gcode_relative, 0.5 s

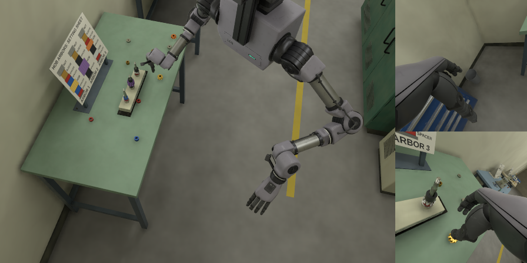R 153 -549 111, 0 0 -100, -45 -89 0, 47, tips 15 15 125, 23 78 126, 5 78 126, -11 40 66, -27 37 59. L 408 432 305, 0 0 -100, -100 0 0, 96, tips 15 12 123, 26 -105 124, 5 -106 125, -16 -106 122, -40 -102 103. Base. Camera 958 542 1677, -38 -33 -87, -70 72 3

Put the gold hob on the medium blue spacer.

T1 G91 G1 X-29.3 Y24.1 Z-38.7 A0.1 B0.0 C-6.8 S47.2
